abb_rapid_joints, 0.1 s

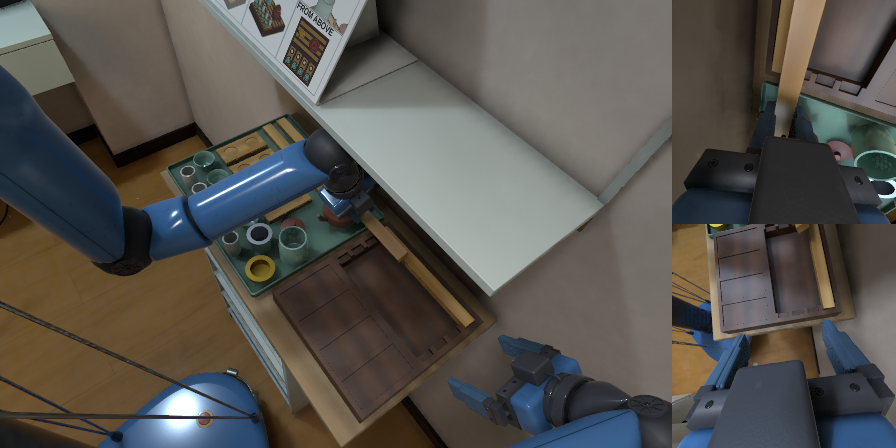R joints -2 37 61 40 -108 -100, 595 -60 164, -23 60 -77, 93 35 0, 94. L joints 6 3 106 -5 -88 -76, 526 287 100, 35 13 -93, -87 -33 -37, 23. Torso joints 785. Base. Camera 314 -169 778, 19 53 -83, 96 -27 5
T_ROB_R: MoveAbsJ [-2.1,36.6,61.0,39.9,-107.6,-99.7], vmax, fine, tool0;
T_ROB_R: g_MoveTo 94.0;
T_ROB_L: MoveAbsJ [6.5,3.3,105.8,-5.4,-87.7,-76.2], vmax, fine, tool0;
T_ROB_L: g_MoveTo 23.3;
Set_torso [784.9];
Set_base [0.0,0.0,0.0];

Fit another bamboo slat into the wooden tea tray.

T_ROB_L: MoveAbsJ [0.6,4.6,104.2,-7.4,-88.0,-70.7], vmax, fine, tool0;
T_ROB_L: g_MoveTo 18.7;
